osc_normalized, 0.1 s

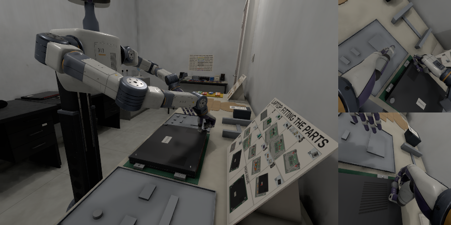R 599 157 17, 1 1 -100, 41 91 2, 9, tips 17 29 107, 18 62 108, 6 43 69, -10 40 61, -21 40 55. L 465 256 111, 30 -81 -50, -54 -58 61, 30, tips 56 -104 74, 27 -143 97, 4 -154 102, -18 -145 97, -40 -123 85. Base. Camera 688 -690 380, -31 90 -30, 94 33 3

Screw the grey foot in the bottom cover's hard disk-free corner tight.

[0.000, 0.000, 0.000, 0.001, 0.000, -0.033, 1.00, 0.000, 0.000, 0.000, 0.000, 0.000, 0.000, 0.000, 0.000, -0.006, 0.000, 0.000, 0.000, -0.003, -0.003, -0.007, 0.000, 0.000, 0.000, 0.000, 0.000, 0.000, 0.39, 0.000, 0.000, 0.000, 0.000, 0.000, 0.000, 0.000, 0.000, 0.000, 0.000, 0.000, 0.000, 0.000, 0.000, 0.000, 0.000, 0.000, 0.000]
